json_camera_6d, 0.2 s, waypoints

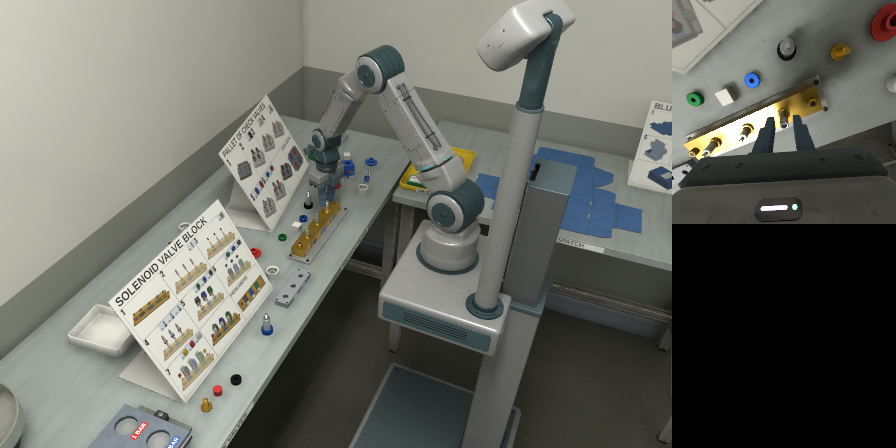R -30 -75 1881, -1 80 60, 69 -43 59, 25. Base. Camera 1148, 1 -80 -60
{"arm": {"position": [-0.030, -0.075, 1.881], "rotation": [-0.728, -0.419, 0.543, 0.686, -0.433, 0.585], "gripper": 0.025}, "base": [0.000, 0.000, 0.000]}

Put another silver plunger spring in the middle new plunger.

{"arm": {"position": [-0.029, -0.077, 1.881], "rotation": [-0.725, -0.422, 0.544, 0.689, -0.428, 0.585], "gripper": 0.025}, "base": [0.000, 0.000, 0.000]}
